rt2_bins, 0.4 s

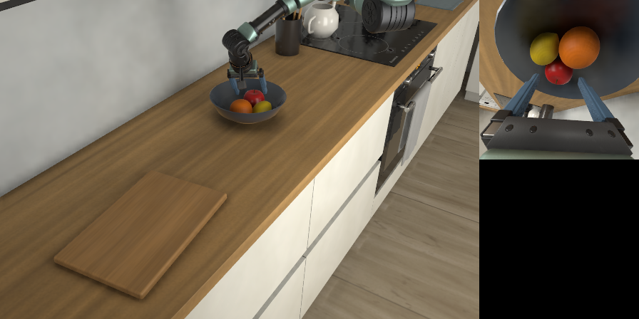R 487 -79 90, 10 -51 -85, 91 39 -12, 80. Camera -312 1194 845, 46 -69 -56, -83 -55 0

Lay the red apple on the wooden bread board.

0 132 111 100 128 128 128 0
